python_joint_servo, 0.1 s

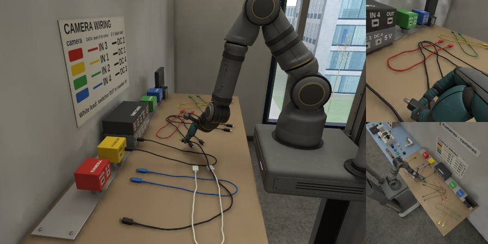R joints 5 29 7 140 66 -43 27, 417 -94 49, 49 2 -87, 4 -100 0, 1, tips 15 29 104, 15 48 105, 5 38 53. Torso joints 591. Base. Camera 315 737 495, 13 -90 -41, -99 -14 1
arm.servo_j([0.091, 0.508, 0.115, 2.440, 1.158, -0.756, 0.469])
arm.gripper.move(0.001)
arm.move_thumb(0.015, 0.029, 0.104)
arm.move_index(0.015, 0.048, 0.105)
arm.move_middle(0.005, 0.038, 0.053)
torso.move(0.591)
base.move(0.000, 0.000, 0.000)

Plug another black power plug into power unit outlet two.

arm.servo_j([0.119, 0.590, 0.077, 2.294, 1.154, -0.709, 0.406])
arm.gripper.move(0.000)
arm.move_thumb(0.015, 0.047, 0.097)
arm.move_index(0.017, 0.030, 0.097)
